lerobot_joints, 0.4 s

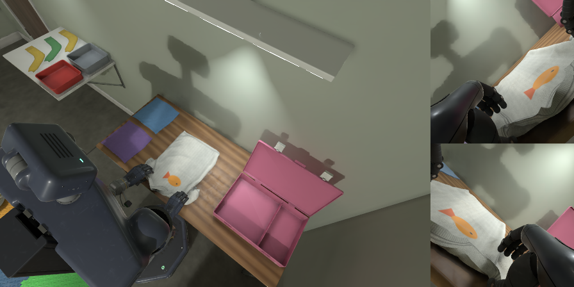R joints 9 -60 -15 111 -7 15 -13, 258 -107 42, 50 0 -86, 85 16 50, 46, tips 16 13 124, 21 74 125, 4 74 125, -12 75 122, -28 77 109. L joints 3 -59 -13 111 5 13 -22, 260 117 41, 50 -1 -86, -85 18 -49, 48, tips 15 -11 125, 21 -74 125, 4 -75 125, -12 -75 121, -28 -77 109. Torso joints 604. Base. Camera 99 -377 1161, 43 25 -87, 58 -81 6
{"right_j1.pos": 9.0, "right_j2.pos": -60.4, "right_j3.pos": -14.9, "right_j4.pos": 110.8, "right_j5.pos": -7.1, "right_j6.pos": 14.7, "right_j7.pos": -13.3, "right_grip.pos": 48, "right_thumb_x.pos": 15.7, "right_thumb_y.pos": 13.4, "right_thumb_z.pos": 124.4, "right_index_x.pos": 21.2, "right_index_y.pos": 74.2, "right_index_z.pos": 125.3, "right_middle_x.pos": 4.2, "right_middle_y.pos": 74.4, "right_middle_z.pos": 125.3, "right_ring_x.pos": -12.2, "right_ring_y.pos": 75.0, "right_ring_z.pos": 121.6, "right_little_x.pos": -27.7, "right_little_y.pos": 77.0, "right_little_z.pos": 108.9, "left_j1.pos": 2.7, "left_j2.pos": -58.8, "left_j3.pos": -12.7, "left_j4.pos": 111.5, "left_j5.pos": 5.3, "left_j6.pos": 13.4, "left_j7.pos": -21.8, "left_grip.pos": 50, "left_thumb_x.pos": 14.9, "left_thumb_y.pos": -11.4, "left_thumb_z.pos": 124.7, "left_index_x.pos": 21.1, "left_index_y.pos": -74.4, "left_index_z.pos": 125.3, "left_middle_x.pos": 3.8, "left_middle_y.pos": -74.5, "left_middle_z.pos": 125.3, "left_ring_x.pos": -12.1, "left_ring_y.pos": -75.1, "left_ring_z.pos": 121.3, "left_little_x.pos": -27.6, "left_little_y.pos": -77.1, "left_little_z.pos": 109.3, "t1.pos": 604.4, "forward.pos": 0.0, "left.pos": 0.0, "turn_left.pos": 0.0}

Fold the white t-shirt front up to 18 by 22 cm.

{"right_j1.pos": 6.8, "right_j2.pos": -64.1, "right_j3.pos": -15.4, "right_j4.pos": 127.6, "right_j5.pos": -7.1, "right_j6.pos": -6.6, "right_j7.pos": -12.9, "right_grip.pos": 42, "right_thumb_x.pos": 15.1, "right_thumb_y.pos": 19.1, "right_thumb_z.pos": 124.4, "right_index_x.pos": 21.2, "right_index_y.pos": 74.1, "right_index_z.pos": 125.4, "right_middle_x.pos": 3.6, "right_middle_y.pos": 74.9, "right_middle_z.pos": 124.8, "right_ring_x.pos": -12.1, "right_ring_y.pos": 75.1, "right_ring_z.pos": 121.6, "right_little_x.pos": -27.6, "right_little_y.pos": 77.2, "right_little_z.pos": 108.9, "left_j1.pos": 3.8, "left_j2.pos": -62.9, "left_j3.pos": -11.7, "left_j4.pos": 127.5, "left_j5.pos": 5.2, "left_j6.pos": -6.8, "left_j7.pos": -22.1, "left_grip.pos": 43, "left_thumb_x.pos": 14.9, "left_thumb_y.pos": -18.4, "left_thumb_z.pos": 124.8, "left_index_x.pos": 21.2, "left_index_y.pos": -74.7, "left_index_z.pos": 125.3, "left_middle_x.pos": 3.5, "left_middle_y.pos": -75.2, "left_middle_z.pos": 125.1, "left_ring_x.pos": -12.0, "left_ring_y.pos": -75.1, "left_ring_z.pos": 121.3, "left_little_x.pos": -27.2, "left_little_y.pos": -77.3, "left_little_z.pos": 109.6, "t1.pos": 604.5, "forward.pos": 0.2, "left.pos": -0.2, "turn_left.pos": 0.0}
